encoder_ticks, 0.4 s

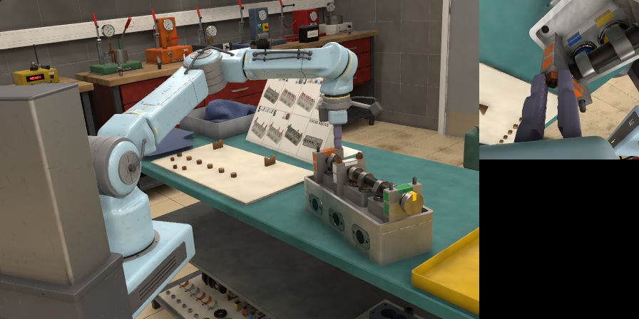R joints 1 73 -89 90 39 108 128, 476 -373 165, 0 0 -100, -96 -28 0, 12. Torso joints 503. Base. Camera -688 -627 535, 87 39 -32, 38 -92 -9
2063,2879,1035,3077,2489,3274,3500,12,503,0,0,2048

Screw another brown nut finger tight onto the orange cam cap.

2061,2903,1006,3078,2492,3313,3566,0,503,0,0,2048
